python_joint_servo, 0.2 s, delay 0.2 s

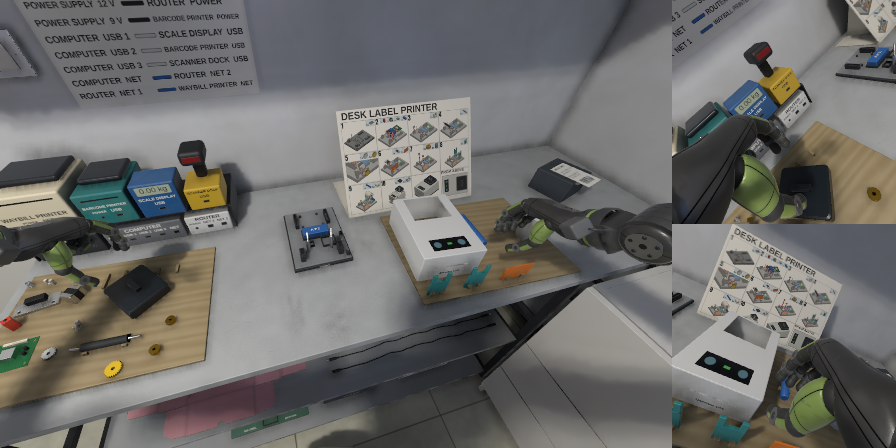R joints 61 85 -67 111 74 -33 30, 498 -352 969, 23 25 -94, 96 9 26, 30, tips 15 24 124, 21 69 126, 4 69 125, -12 70 122, -28 72 109. L joints 71 99 -75 112 96 -39 4, 424 426 978, 11 -16 -98, -98 15 -14, 60, tips 15 -9 124, 24 -84 125, 6 -84 126, -9 -40 66, -21 -39 60. Torso joints 406. Base. Head 0 44. Camera 103 0 1380, 72 0 -69, 0 -100 0
right.servo_j([1.067, 1.485, -1.176, 1.944, 1.289, -0.572, 0.531])
right.gripper.move(0.030)
right.move_thumb(0.015, 0.024, 0.124)
right.move_index(0.021, 0.069, 0.126)
right.move_middle(0.004, 0.069, 0.125)
right.move_ring(-0.012, 0.070, 0.122)
right.move_little(-0.028, 0.072, 0.109)
left.servo_j([1.231, 1.727, -1.312, 1.957, 1.675, -0.687, 0.075])
left.gripper.move(0.060)
left.move_thumb(0.015, -0.009, 0.124)
left.move_index(0.024, -0.084, 0.125)
left.move_middle(0.006, -0.084, 0.126)
left.move_ring(-0.009, -0.040, 0.066)
left.move_little(-0.021, -0.039, 0.060)
torso.move(0.406)
base.move(0.000, 0.000, 0.000)
head.move(0.001, 0.760)

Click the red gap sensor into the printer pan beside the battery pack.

right.servo_j([1.067, 1.485, -1.176, 1.944, 1.287, -0.571, 0.532])
right.move_thumb(0.015, 0.024, 0.125)
left.servo_j([1.336, 1.746, -1.408, 1.628, 2.049, -0.873, -0.557])
left.move_thumb(0.015, -0.010, 0.124)
left.move_ring(-0.009, -0.040, 0.065)
left.move_little(-0.021, -0.039, 0.059)
head.move(0.003, 0.759)
